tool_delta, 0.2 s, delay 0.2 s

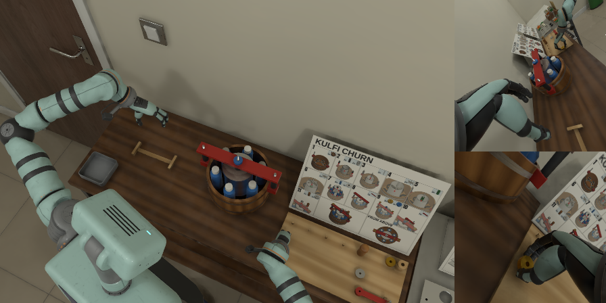R 128 1329 408, 0 100 0, 52 0 85, 23, tips 13 20 105, 18 55 105, 3 57 105. L -278 1060 727, 1 100 0, -100 1 4, 62, tips 12 -2 105, 18 -77 105, 4 -77 106. Base. Camera 1352, -3 86 50, 100 4 0

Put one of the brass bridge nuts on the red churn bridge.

R500501481500500499485t501514496i499491498m500496498 L500500500500500500501t500500500i500500500m500500500 B500500500
